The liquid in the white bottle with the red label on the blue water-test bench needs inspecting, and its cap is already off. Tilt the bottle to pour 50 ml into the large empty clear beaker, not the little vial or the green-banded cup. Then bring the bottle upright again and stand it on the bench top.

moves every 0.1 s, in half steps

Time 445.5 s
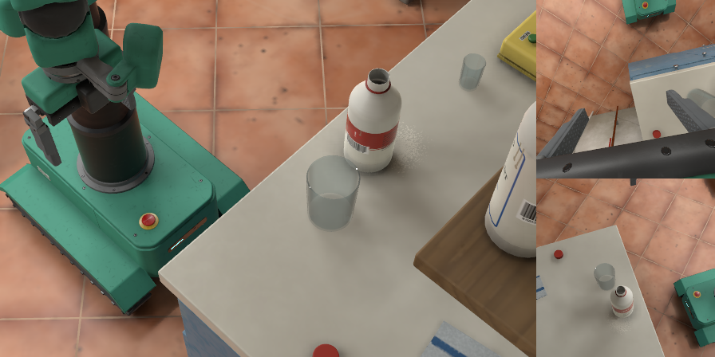C557 R444713412500600500569500572110e428632468

R499498502
hold
R504498502
R507500503
R512502508498500499500
R517502510499500497500
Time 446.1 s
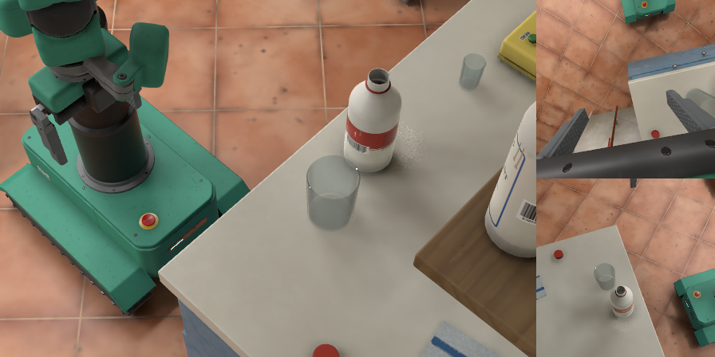C557 R446714413500600500569500572110e429632469

R522504510497498497500
R528508511498498495500
R532510517498498495500
R535514520496498494500
R540516523495498491500
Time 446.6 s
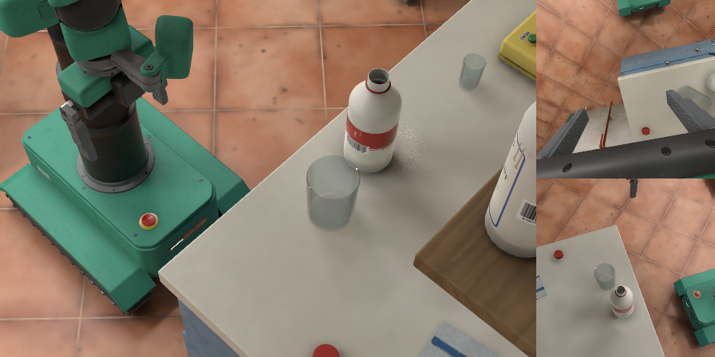C557 R454718417505600497568499573110e432631472

R542514523493498490500
R543518526493496490500
R547520528492496488500
R551522528493496486500
R551528532493496486500
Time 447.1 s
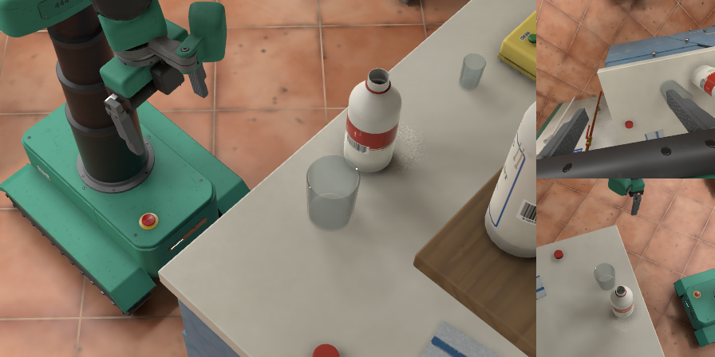C557 R468724424516598491565497576110e435631478

R554530531490494482500
R552534535490494482500
R552532535490494482500
R555536538489494480500
R554534536488494479500
